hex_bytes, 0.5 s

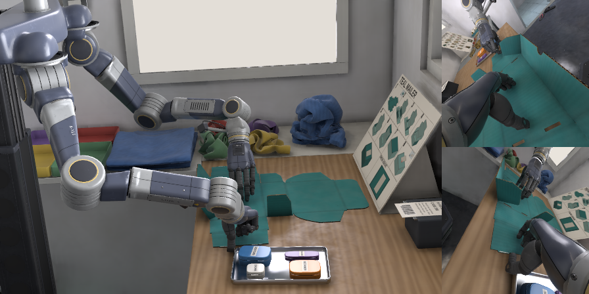R -11 811 1510, 4 99 12, 28 -12 95, 23, tips 17 20 106, 17 73 108, 6 44 74, -10 40 66, -21 39 60. L -3 794 1790, 2 100 -1, 1 1 100, 88, tips 15 6 124, 21 -97 125, 4 -96 124, -12 -99 122, -28 -98 106. Base. Camera 810, -2 34 94, 100 6 0

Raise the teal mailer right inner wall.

7E1841827800800800C618008008008008008008008008008008008008008008008008008008008008001B8800800800800800800800800800800800800800800800800800800
